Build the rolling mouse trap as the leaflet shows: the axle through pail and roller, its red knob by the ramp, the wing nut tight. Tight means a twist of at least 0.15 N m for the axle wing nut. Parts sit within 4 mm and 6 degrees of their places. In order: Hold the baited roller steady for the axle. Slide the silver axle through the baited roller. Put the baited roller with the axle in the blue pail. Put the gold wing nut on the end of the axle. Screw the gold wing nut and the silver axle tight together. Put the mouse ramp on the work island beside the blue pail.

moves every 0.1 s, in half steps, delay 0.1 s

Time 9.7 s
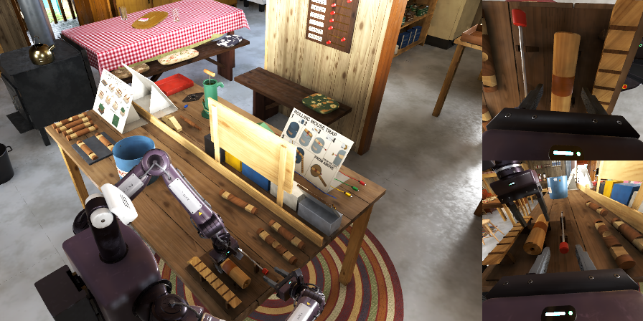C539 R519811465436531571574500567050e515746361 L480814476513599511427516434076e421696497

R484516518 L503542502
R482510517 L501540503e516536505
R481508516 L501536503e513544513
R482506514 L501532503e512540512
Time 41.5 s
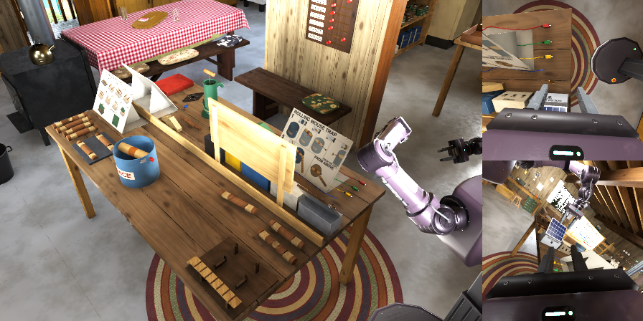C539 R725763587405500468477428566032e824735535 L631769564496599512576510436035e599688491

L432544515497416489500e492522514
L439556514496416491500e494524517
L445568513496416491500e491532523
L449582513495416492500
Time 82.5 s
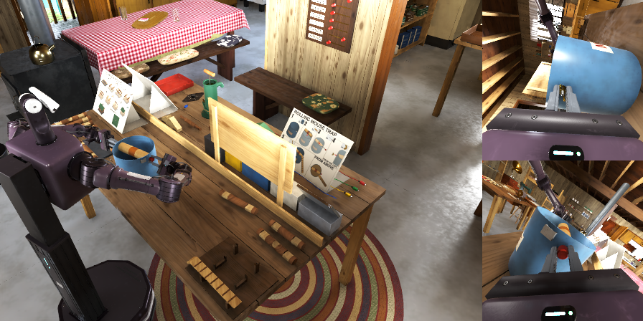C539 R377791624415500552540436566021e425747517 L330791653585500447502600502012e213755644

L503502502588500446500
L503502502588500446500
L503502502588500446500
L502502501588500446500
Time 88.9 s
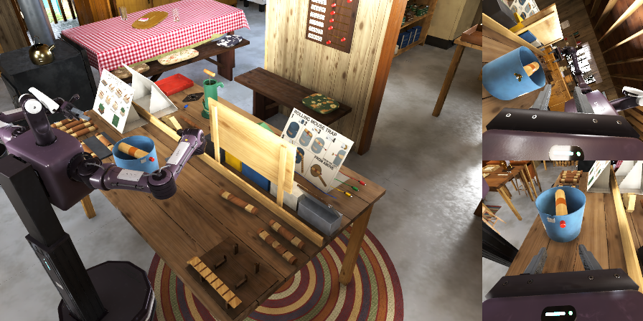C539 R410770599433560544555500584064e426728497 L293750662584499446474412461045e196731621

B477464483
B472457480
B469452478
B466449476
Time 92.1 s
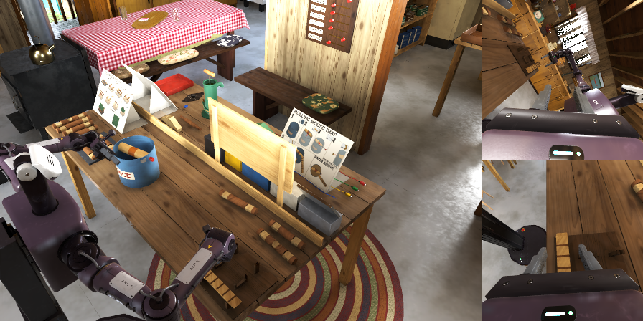C539 R455797473460581543574500567064e439730382 L353750570568500427465412468045e245731557

R492554505488500488500
R493528503
R496506500
hold
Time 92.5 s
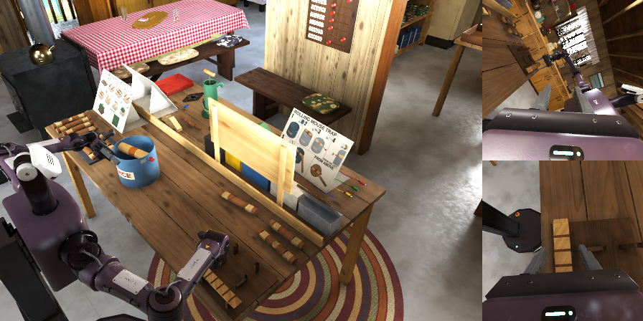C539 R454808473466587537574500567064e440731384 L353750571568500427465412468045e245731557

hold
hold
hold
hold
R495496497
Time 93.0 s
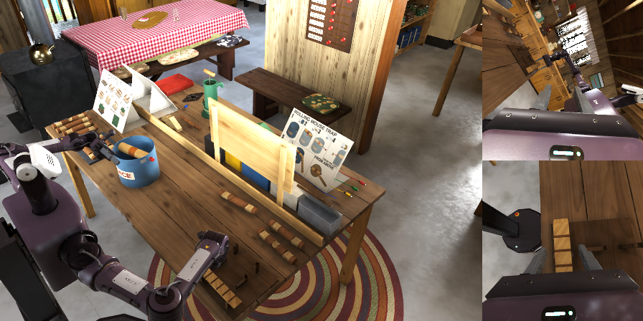C539 R454807473467587537574500567064e440731384 L353750570568500427465412468045e245731557

R493494496
hold
R499498497
hold
hold
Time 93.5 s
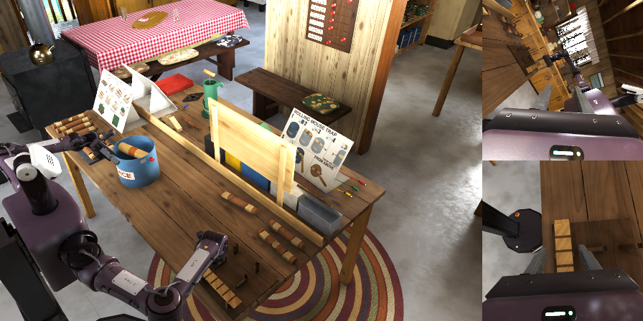C539 R453807473467587537574500567064e440731383 L353750570568500427465412468045e245731557

R496514502
R491530506
R491534511
R491532511e509498515
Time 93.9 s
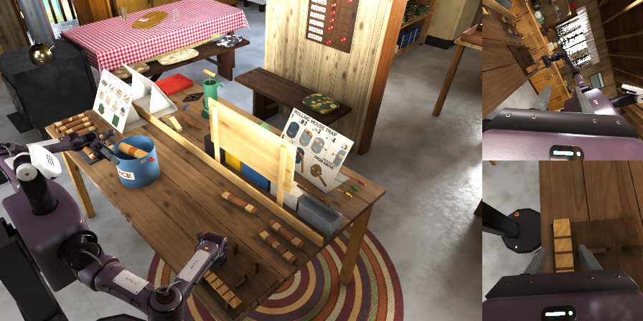C539 R452812475466587537574500567064e441732385 L353750570568500427465412468045e245731557

R489528510
R488524509500502500500
R487524506
R489520507
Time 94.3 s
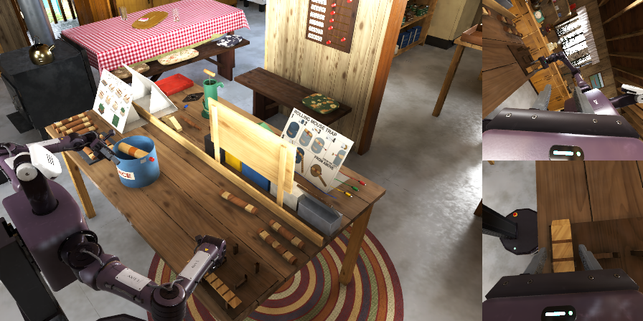C539 R450818477466587537575500567064e442732387 L353750570568500427465412468045e245731557

R493510503
hold
hold
R498498499500500500460
R500500500500500500460
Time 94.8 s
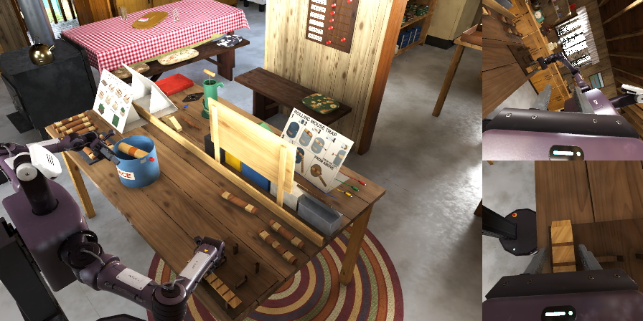C539 R449820478466587537575500567064e442733388 L353750570568500427465412468045e245731557

R501500498500500500460
hold
R499498497500500500460
R498498499500500500460
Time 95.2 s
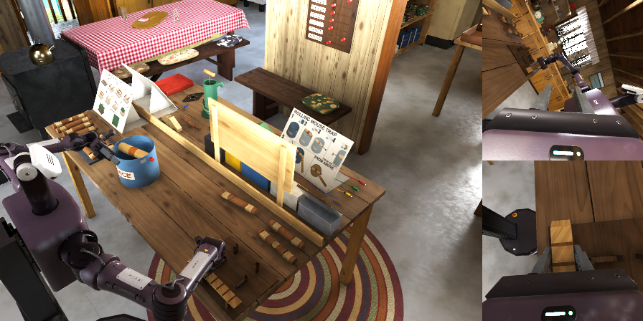C539 R449820478466587537575501567040e442733388 L353750570568500427465412468045e245731557

R498498499501500498490
R498498499501500498490
R499496497500500500490
R499488497
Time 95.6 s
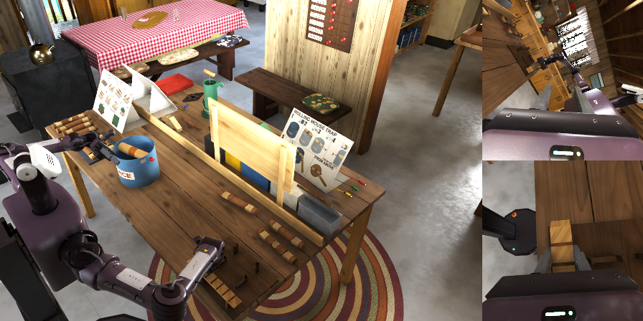C539 R449820478467587537575500567039e442733388 L353750570568500427465412468045e245731557

R501474498
R501456498
R498440499
R496426500505502503500
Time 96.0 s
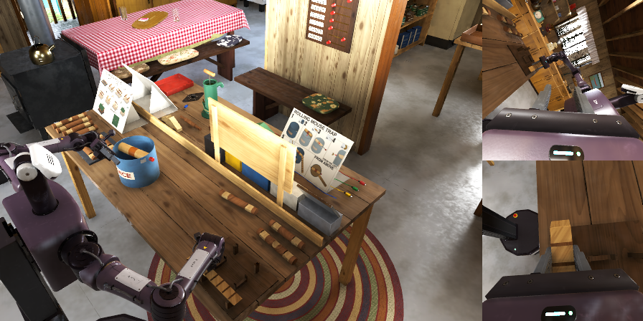C539 R449811478467587537575500566039e441731386 L353750570568500427465412468045e245731557

R494418501511506505500
R495424504520512510500
R497434508527516514500
R499440509530518516500
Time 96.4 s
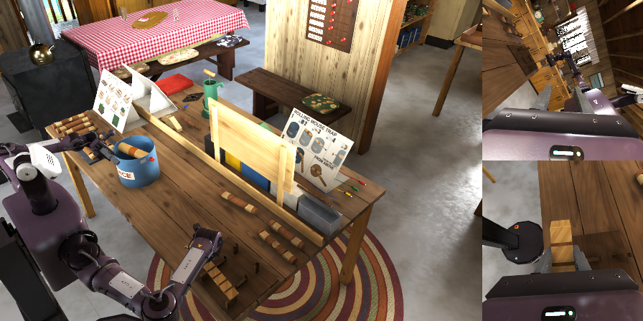C539 R449794479465578552580496559039e436731377 L353750570568500427465412468045e245731557

R498442511532518517500
R497442512532516517500
R497442512532516517500
R500444512532516517500
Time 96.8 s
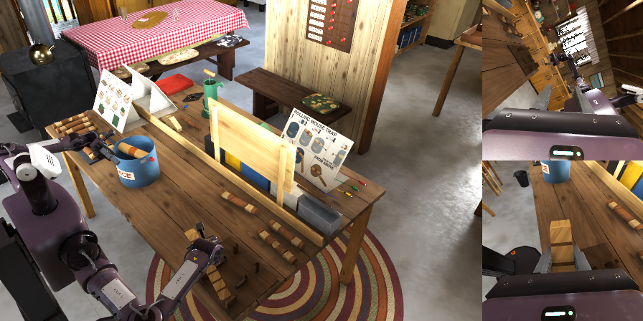C539 R449782482464559573588495547039e428732368 L353750570568500427465412468045e245731557

R498446511531516519500
R496448510531516519500
R495450509529514518500
R496462507526510516500e480512487
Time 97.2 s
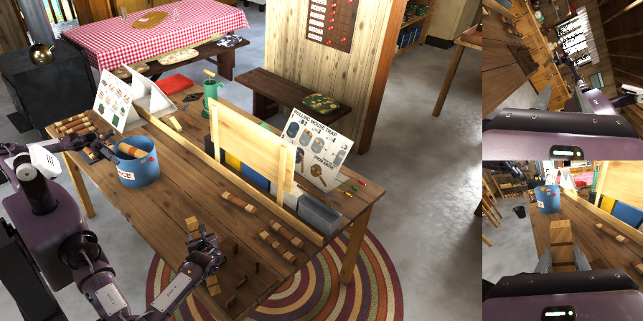C539 R448769485467533588594499535039e421733362 L353750570568500427465412468045e245731557

R497474505519506512500
R499484502511504505500
hold
hold
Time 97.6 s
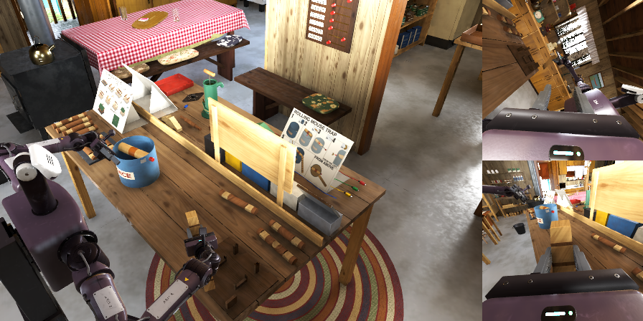C539 R448767485468525591594500533039e419735361 L353750570568500427465412468045e245731557

hold
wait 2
B501505502
B504514506
B507524511
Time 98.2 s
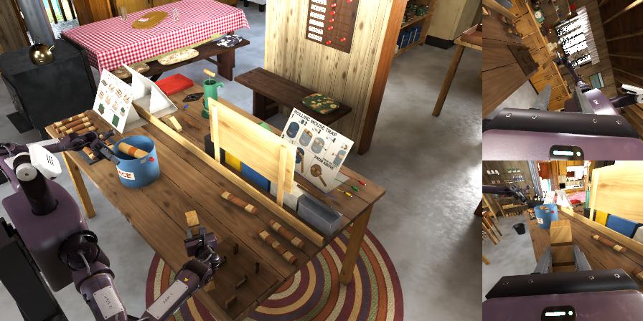C539 R447767487467525591594500534039e418735364 L352749572568500427466412467045e243731559

B510532516
B511540520
B513548523
B515554525
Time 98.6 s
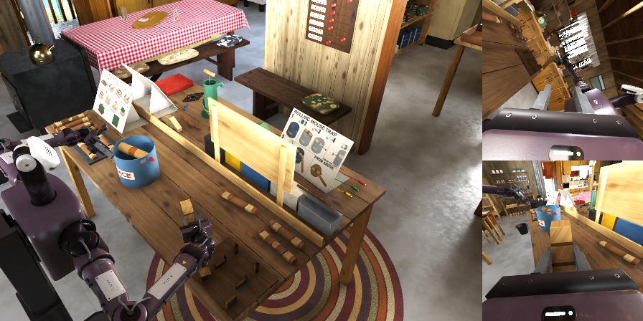C539 R438767508463526589592500538039e415735386 L339750588572500430467412466045e229731570

B516558527
B516561529
B517563530
B517562530
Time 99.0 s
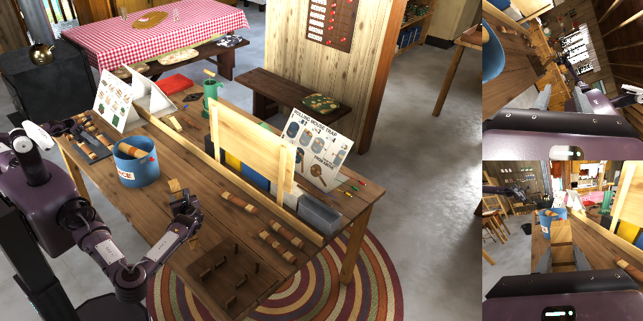C539 R417767546454526585588500547039e408735418 L311750615578500438471412463045e206731586

B516560529
B515557527
B514553525
B513547522
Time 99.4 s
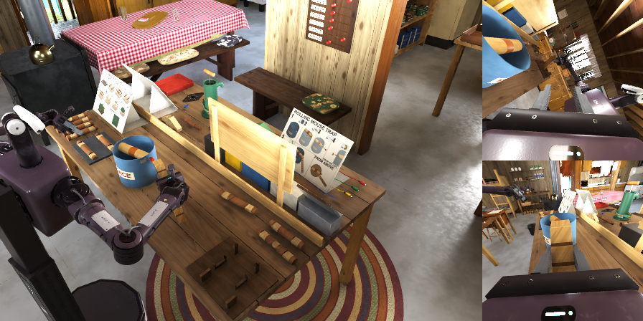C539 R399767574448526582584500554039e398735449 L287750635583500444473412461045e183731598

B511540519
B509532515
B507523511
B504513507
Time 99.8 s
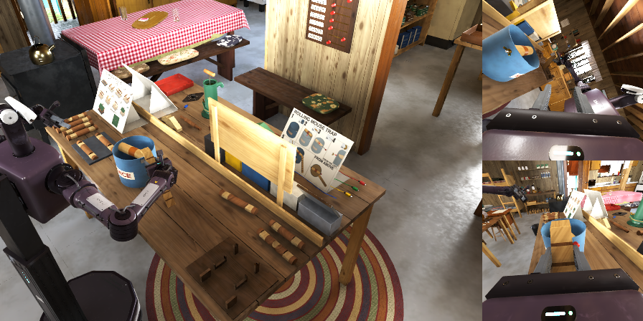C539 R384767593444526579581500558039e391735466 L269750648586500449475412460045e169731605

hold
hold
hold
hold
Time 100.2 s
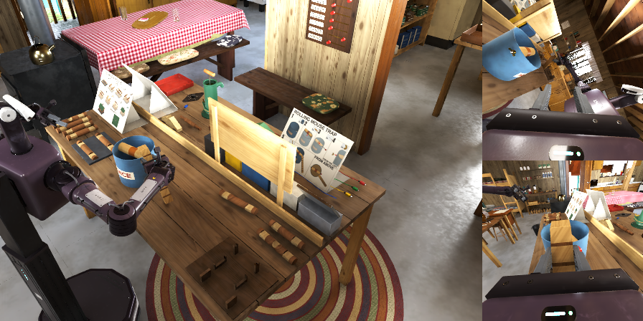C539 R383767594443525578581500559039e390735467 L268749649586500449476412459045e168731605

R495498504498500499500
R496498502
hold
hold
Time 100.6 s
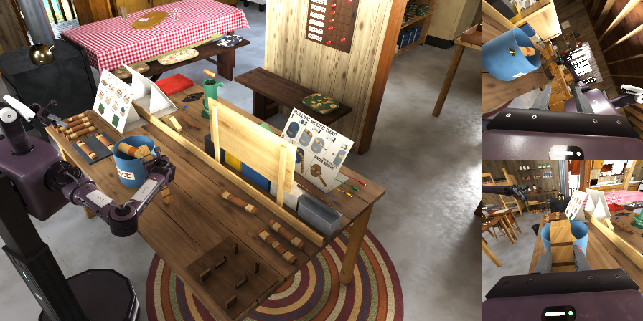C539 R382767595443526578581500559039e391735467 L267750649586500449476412459045e168731605

hold
hold
R496520507
R492542516
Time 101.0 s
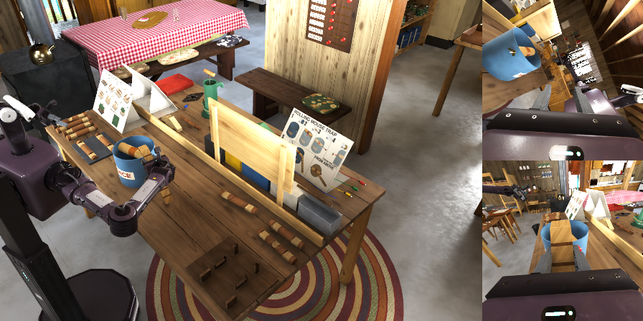C539 R382767595443526578581500559039e391735468 L267750649586500449476412459045e168731605

R488558523
R482564529
R480552528500502500500
R481534523
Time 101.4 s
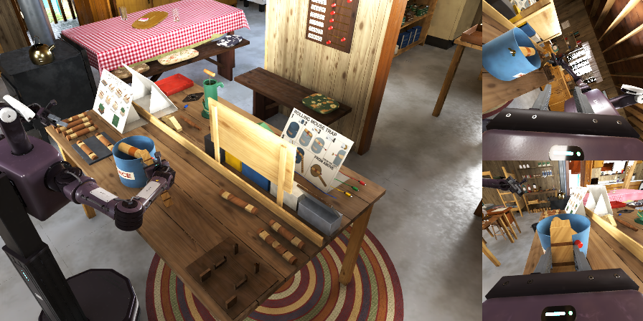C539 R379780601443526578581501559039e396734476 L267750649586500449476412459045e168731605

R488516512
hold
hold
hold
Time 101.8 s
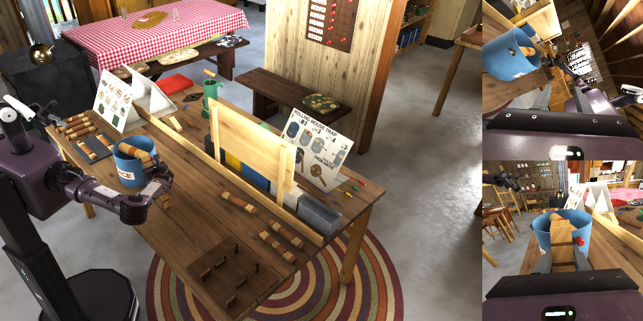C539 R377784604444526578581500558039e398734478 L267750649586500449476412459045e168731605

R495498504
R492500514
R491502515
R492502514501500498500
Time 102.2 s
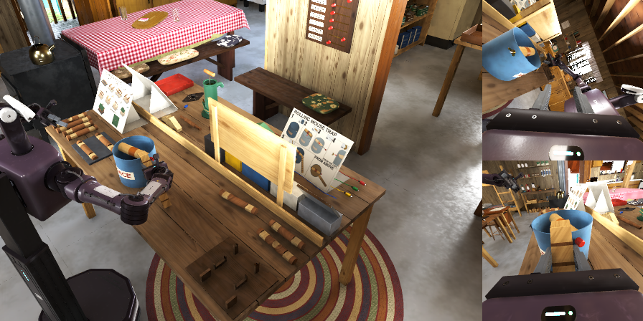C539 R376784606444526578581501558039e399734481 L267750649586500449476412459045e168731605

R493504507
R496510502
R498514499
R498514499
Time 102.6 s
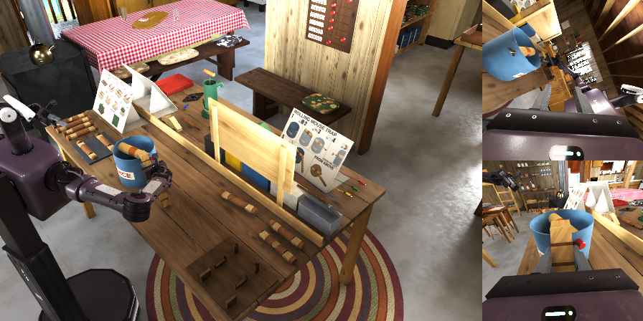C539 R375786608444526578581500558039e400734483 L267750649586500449476412459045e168731605

R497514501
R497514501
R497518501
R497516501
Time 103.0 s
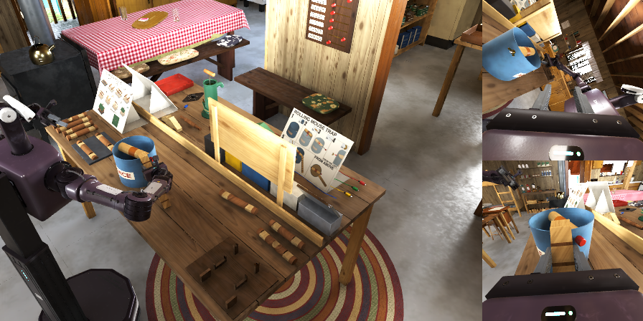C539 R375789608443525579581499559039e400734484 L267750649586500449476412459045e168731605

hold
hold
R497500501
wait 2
R497500501500504500500
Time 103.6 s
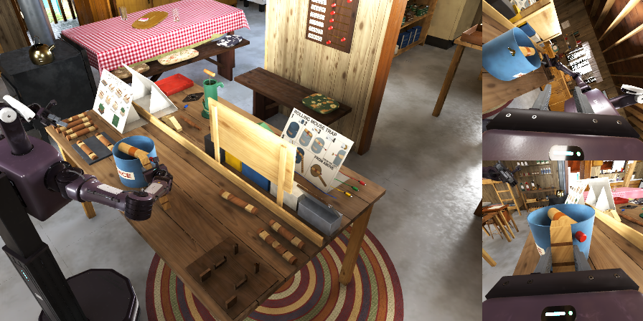C539 R375791608444526578581500558039e401734484 L267750649586500449476412459045e168731605

R497500501500506500500
R497500501
hold
hold
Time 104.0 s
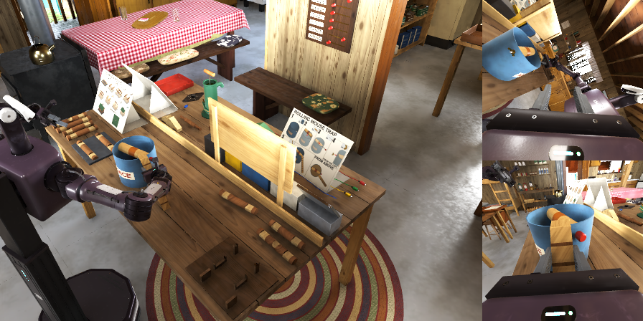C539 R375791608445527579582500557039e400734484 L267750649586500449476412459045e168731605

R497500501500502500525
hold
hold
hold
hold
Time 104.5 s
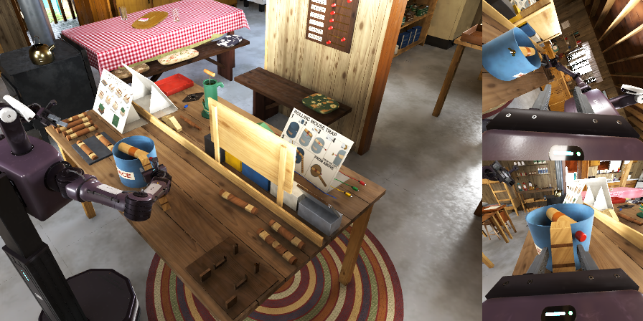C539 R375791608446527580583500556064e400734484 L267750649586500449476412459045e168731605

hold
R506488490
R517474476
R526458462
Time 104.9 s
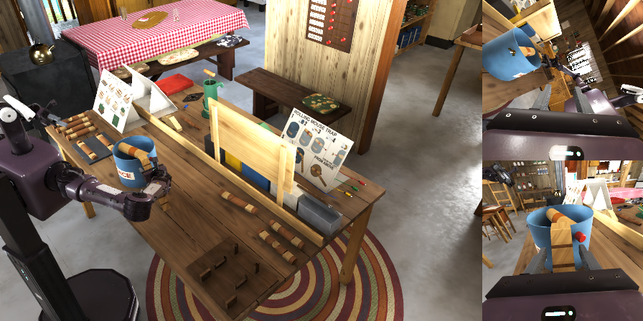C539 R377787605446527580583500556064e399734480 L267750649586500449476412459045e168731605

R533444454
R533434450
R532430449e465508450
R527436456
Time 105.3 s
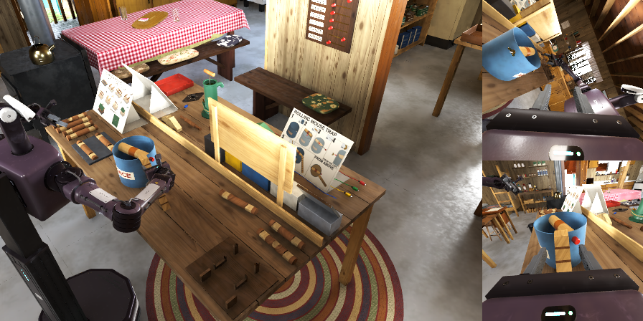C539 R384775595447527580583500556064e391734468 L267750649586500449476412459045e168731605

R520450468
R512468481
R504486493
hold
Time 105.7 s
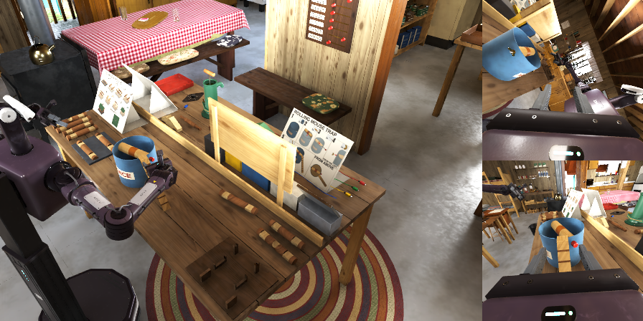C539 R387767591446527580583500556064e388735464 L267750649586500449476412459045e168731606

R499498497
hold
hold
hold
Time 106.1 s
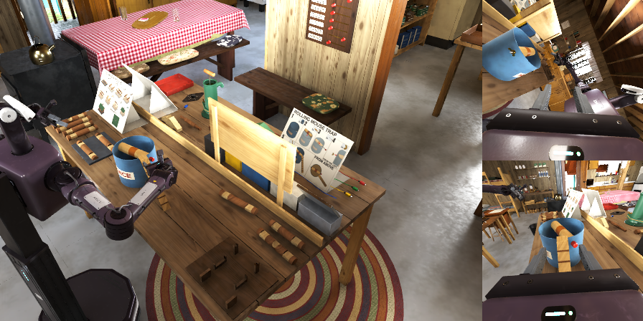C539 R387767591446527580583500556064e388735464 L267750649586500449476412459045e168731605

hold
hold
hold
hold
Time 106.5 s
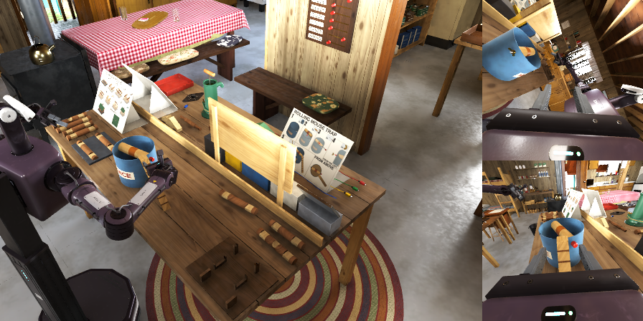C539 R387767591446527580583500556064e388735464 L267750649586500449476412459045e168731605

hold
hold
hold
hold
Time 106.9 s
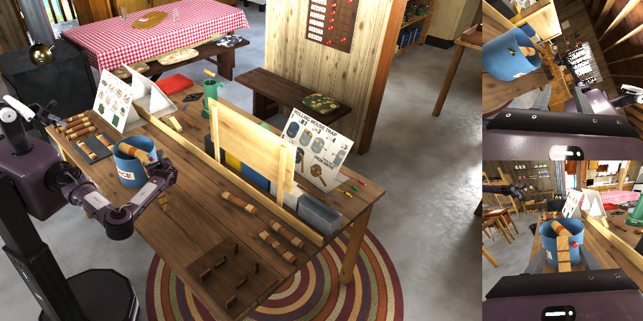C539 R387767591446527580583500556064e388735464 L267750649586500449476412459045e168731605

done
